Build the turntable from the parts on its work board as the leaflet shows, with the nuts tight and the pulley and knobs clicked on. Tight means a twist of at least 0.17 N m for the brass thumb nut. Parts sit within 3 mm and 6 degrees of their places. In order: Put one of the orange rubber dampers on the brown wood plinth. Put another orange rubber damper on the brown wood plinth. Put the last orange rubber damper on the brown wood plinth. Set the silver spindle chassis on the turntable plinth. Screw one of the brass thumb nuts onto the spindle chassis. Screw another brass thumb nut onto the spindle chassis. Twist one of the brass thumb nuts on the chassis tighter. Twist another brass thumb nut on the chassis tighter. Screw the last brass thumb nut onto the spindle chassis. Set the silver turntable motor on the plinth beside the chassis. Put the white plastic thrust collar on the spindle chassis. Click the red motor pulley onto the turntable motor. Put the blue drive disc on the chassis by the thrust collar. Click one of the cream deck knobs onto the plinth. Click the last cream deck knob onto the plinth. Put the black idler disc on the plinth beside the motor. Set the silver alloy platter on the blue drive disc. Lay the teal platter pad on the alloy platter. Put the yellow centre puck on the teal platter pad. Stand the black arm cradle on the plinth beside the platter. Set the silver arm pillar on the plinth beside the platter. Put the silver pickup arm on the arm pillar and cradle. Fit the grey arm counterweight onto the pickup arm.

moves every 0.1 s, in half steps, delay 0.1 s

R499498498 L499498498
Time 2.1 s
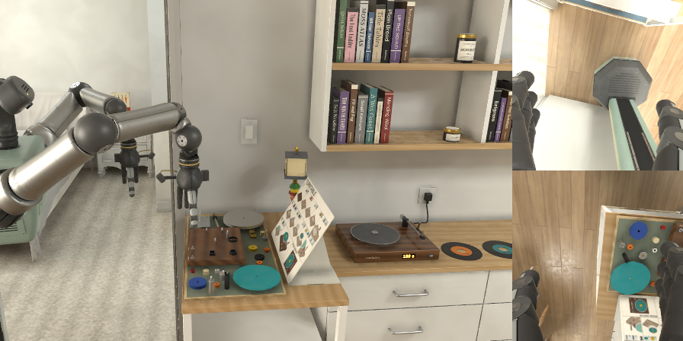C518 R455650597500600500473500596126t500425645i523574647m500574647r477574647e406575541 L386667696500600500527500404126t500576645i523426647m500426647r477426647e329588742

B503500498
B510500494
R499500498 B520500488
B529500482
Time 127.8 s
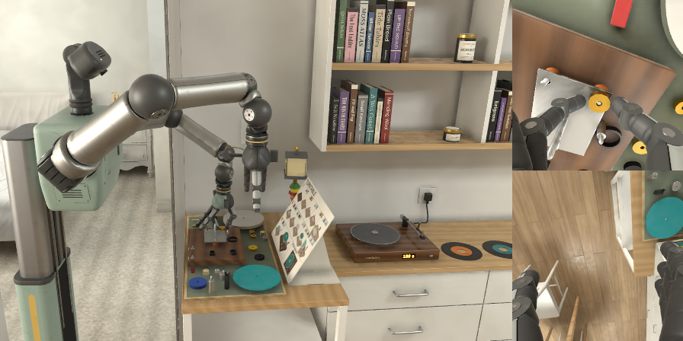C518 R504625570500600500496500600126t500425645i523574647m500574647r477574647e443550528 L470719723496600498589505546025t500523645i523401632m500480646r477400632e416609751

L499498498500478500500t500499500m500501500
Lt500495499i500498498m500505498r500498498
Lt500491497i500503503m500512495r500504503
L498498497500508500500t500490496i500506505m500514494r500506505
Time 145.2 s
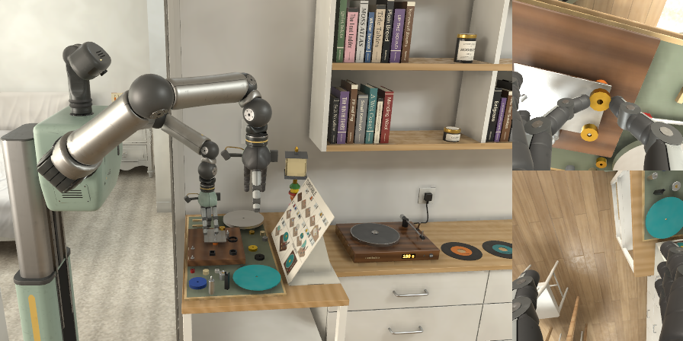C518 R504625570500600500496500600126t500425645i523574647m500574647r477574647e443550528 L455716721499600497473502596018t500521645i523416643m500485647r477416643e400612757

L499502498
hold
L499500498
L499502498
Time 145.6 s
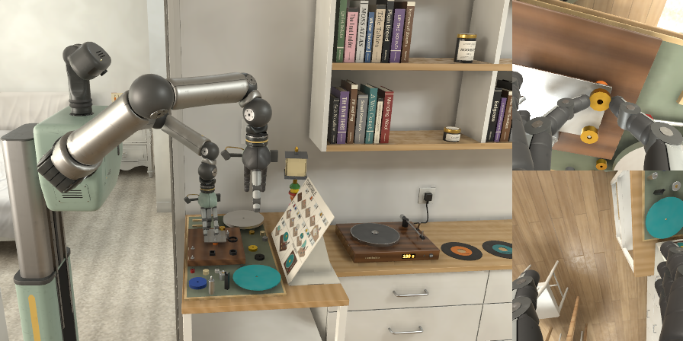C518 R504625570500600500496500600126t500425645i523574647m500574647r477574647e443550528 L455717721499600497473502596018t500521645i523416643m500485647r477416643e400612757

L497504500
hold
hold
hold
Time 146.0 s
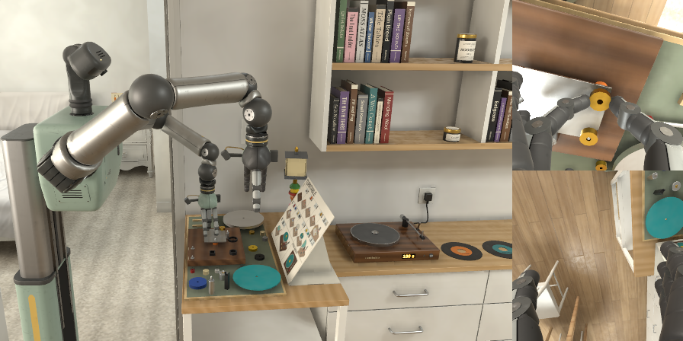C518 R504625570500600500496500600126t500425645i523574647m500574647r477574647e443550528 L455718721499600497473502596018t500521645i523416643m500485647r477416643e400612757

L498500497t500492497i500502501m500511496r500502501
L498504497500506500500t500491497m500512496
L498502497500544500500i500503501r500503501
L496498495500584500500i500503501m500512495r500503501
L496498495500604500500t500491497i500503501m500513495r500503501
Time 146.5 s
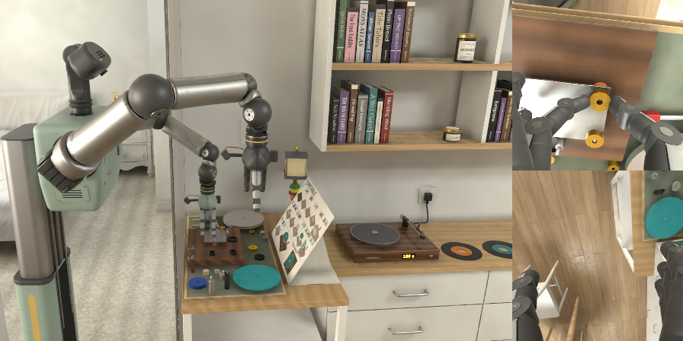C518 R504625570500600500496500600126t500425645i523574647m500574647r477574647e443549528 L455718721498600498495502600018t500521645i523419644m500485647r477419644e401613757

L496498495500608500500i500503501r500503501
L496498498502608499500e513492497
L496498498502608499500
L496500498500606500500
